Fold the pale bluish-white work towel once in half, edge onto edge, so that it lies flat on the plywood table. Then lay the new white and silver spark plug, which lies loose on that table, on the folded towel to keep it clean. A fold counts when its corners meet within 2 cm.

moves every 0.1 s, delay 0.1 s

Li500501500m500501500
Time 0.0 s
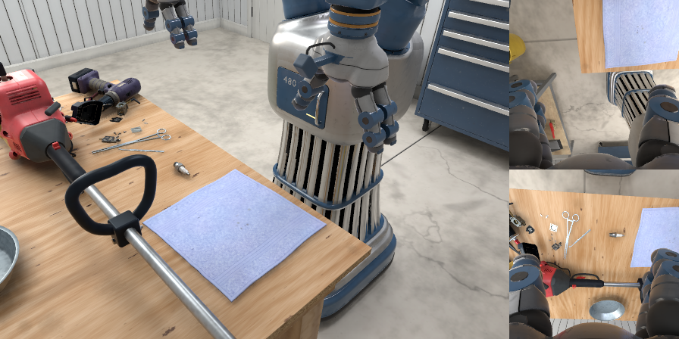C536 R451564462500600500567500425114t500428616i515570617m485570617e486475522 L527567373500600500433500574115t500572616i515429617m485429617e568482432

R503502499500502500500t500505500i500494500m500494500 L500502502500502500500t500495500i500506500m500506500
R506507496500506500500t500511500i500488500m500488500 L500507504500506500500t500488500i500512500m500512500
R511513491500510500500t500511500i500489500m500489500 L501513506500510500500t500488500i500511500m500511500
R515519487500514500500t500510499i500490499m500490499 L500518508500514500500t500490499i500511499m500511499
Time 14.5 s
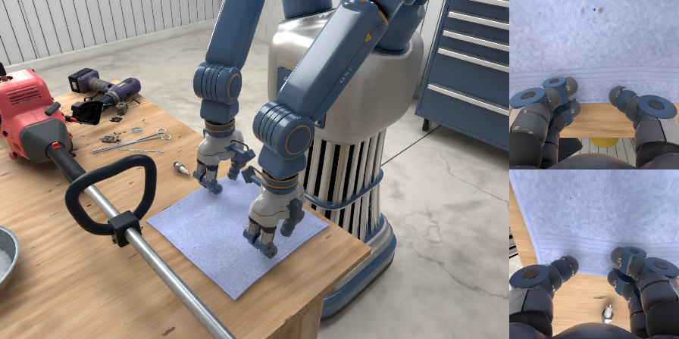C536 R481629422500600500428500431032t500472616i515527617m484527618e505524476 L509627378500600500572500570032t500528616i515474618m485473617e554521415

R510485511i501500500 L522488520
R514492517m501499499 L527496525
R516496519 L529500526e514479503
R515498518 L527500525e513482503
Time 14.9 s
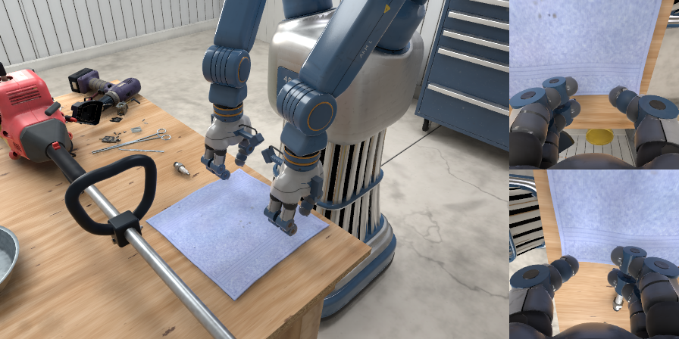C536 R486624429500600500428500431032t500472616i515527617m485526617e508514478 L520624388499600500572501570032t500528615i515474618m485473617e560509416

R512500514 L522500519
R508500509 L514500513
R504500505 L507500507
hold
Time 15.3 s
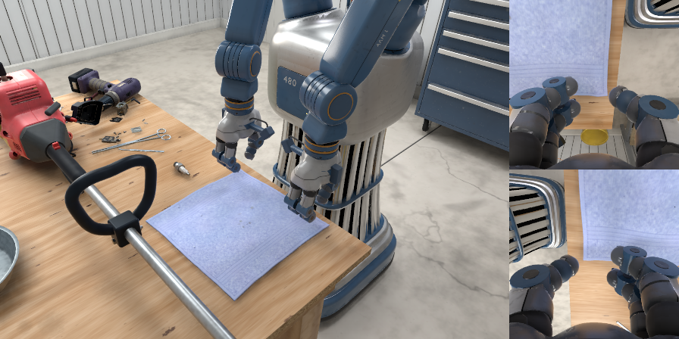C536 R490624433500600500428500431032t500472616i516527617m485526617e510510479 L527624395499600500572501570032t500528615i515474618m485473617e562505417

hold
hold
R501507499 L502506499
R502513497500499500500 L504513498
R501515497 L504515497500500499500
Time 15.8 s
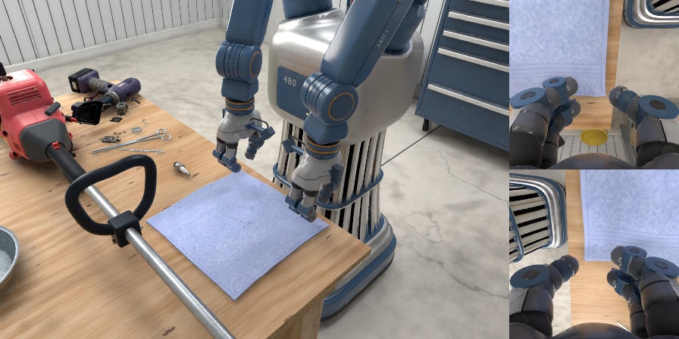C536 R491627433500600500428500431032t500472616i516527617m485526617e510513478 L528626394500600500572500570032t500528615i515474618m485473617e562507417

R501513499 L502514498
R501512500 L501512500500500500500
R500510500 L501510500
R500506501 L501506500
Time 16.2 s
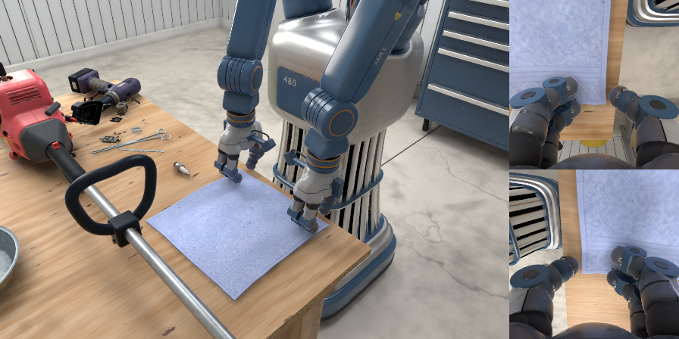C536 R491632432500600500429500430032t500472616i516527617m485526617e509518476 L528632394500600500572500570032t500528615i515474618m485473617e560512415

hold
Li500499500
R501501500m499501501 Lm500500501
Ri499500501
Li500499500
Rt500504500i500498501m500498501 Lt500498500i500502500m500503500
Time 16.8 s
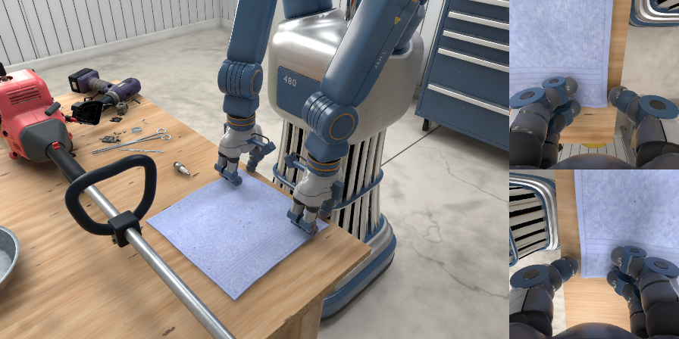C536 R491633432500600500429500430032t500472616i515526617m485526617e509518476 L528633393500600500572501570031t500528615i515474617m485473617e560512415

R500502501t500506500i500495500m500496500 L501501501t500496500i500505500m500505500
R500502501i500494500m500495500 Lm500505500
Rt500506500i500494500m500495500 Lt500496500i500505500m500505500
Rt500503500i500497500m500497500 Lt500496500i500505500m500505500
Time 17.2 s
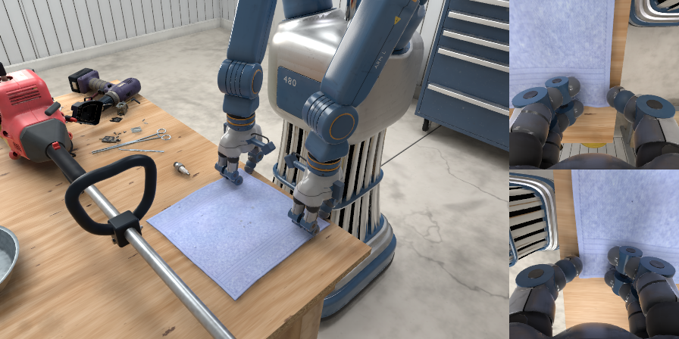C536 R491633432500600499429499430020t500478616i515521618m485521617e509518476 L528633394500600500572500570022t500523616i515478617m485479617e560511415

Rt500507497i500495498m500496498 Lt500496500
Rt500512494i500491496m500491496 Lt500495498i500504498m500504498
Rt500512493i500490495m500490496 Lt500490495i500509496m500509496
Rt500508496i500493497m500493497 Lt500488493i500511495m500511495
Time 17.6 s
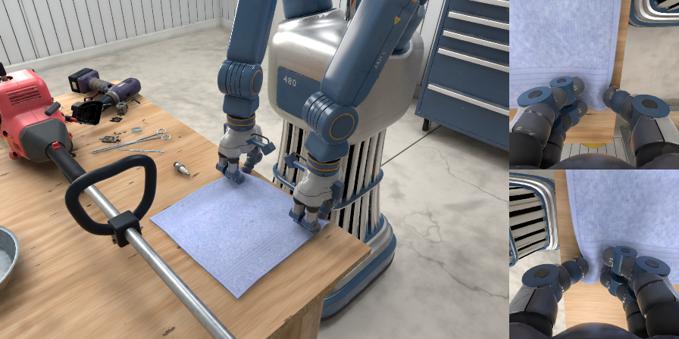C536 R491634432500600500429500430004t500487612i515514615m485515615e509518476 L529633394500600500572500570012t500518614i515483616m485483616e560512415

R500501500t500502499i500497499m500497499 L500501500t500491495i500508496m500508496
Rt500498502i500500501m500501501 Lt500496498i500504498
R500501500t500497503i500502502m500503502 Lt500500501i500501500m500501500
Rt500496503i500503502 L500500500t500503503i500498502m500498502
R501502500m500504502 L500501500t500504503i500497502m500497502
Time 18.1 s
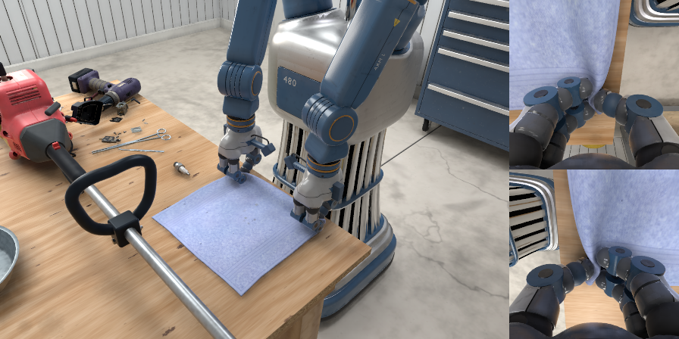C536 R491634432500600500429500430002t500487613i515512614m485513614e509519476 L528634394500600500572500570000t500512611i515489614m485489614e560512415

Rt500497501i500504502 Lt500504503i500497502m500497502
Rt500497502m500504503 Lt500504502i500497502m500497502
R500502501 L500501500t500503502i500497502m500497502
Rt500497502 L500502500i500496502m500497502
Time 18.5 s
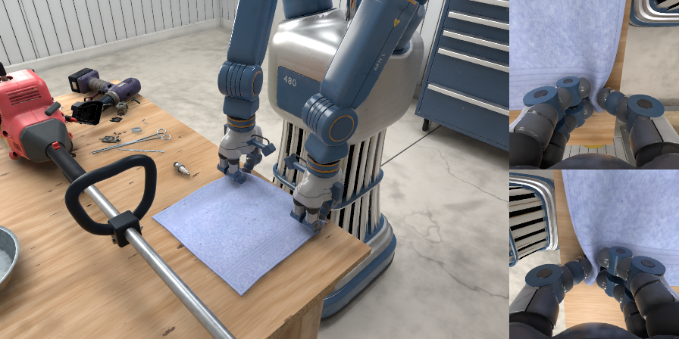C536 R491634432500600500429500430004t500486614i515513615m485514615e509518476 L529634394500600500572500570005t500515614i515488615m485488615e560512415

Ri500504502m500504502 Lt500502501m500496502
hold
R500502500t500499501i500502502m500503502 Li500498502m500497502
Rt500503499i500498500m500499500 L500501500t500497499i500501500m500501500
Rt500508495i500494497m500495497 Lt500492495i500505497m500505497
Rt500511493i500492496m500492496 L500502500t500489493i500507496m500508496
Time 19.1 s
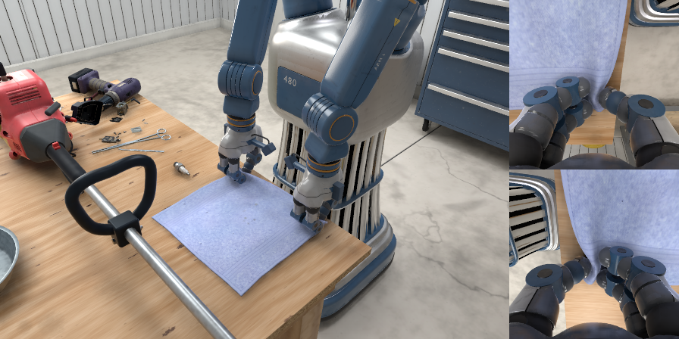C536 R491634432500600500429500430002t500488613i515512615m485512615e509518476 L528634394500600500572500570003t500514613i515488615m485489615e560512415

Ri500493496 Li500507496
Lt500495497
Lt500495497i500504498
hold
Lt500494497i500504498
R501499501 L501499501
R504493504 L504492504
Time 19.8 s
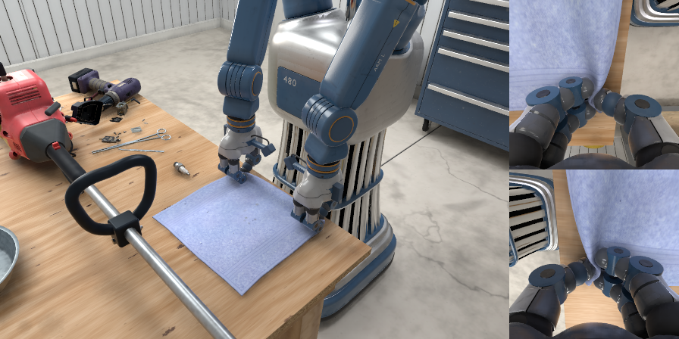C536 R491634432500600500429500430000t500490612i515510614m485510614e509518476 L528634394500600500572500570000t500511612i515491614m485491614e560512415

R507485507 L507485507t500494496i500505497m500505497
R510478510 L510479510m500506497
R512475513 L512476512
R515472515 L516472515
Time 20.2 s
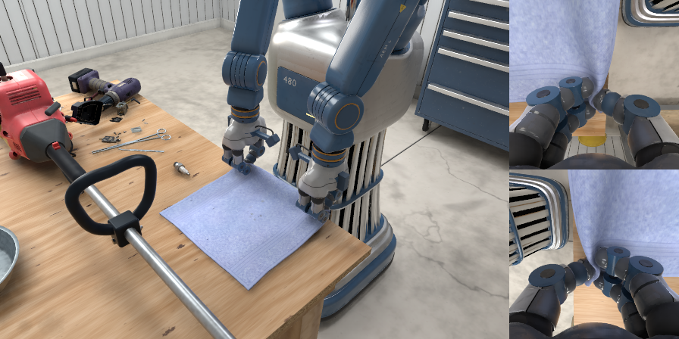C536 R494627435500600500429500430000t500490612i515510614m485510614e512508479 L532627397500600500572500570000t500510612i515491614m485491614e563503418

R515469515 L516469515
R503470502 L502469502
R487474487 L486474486
R475483476 L475484476
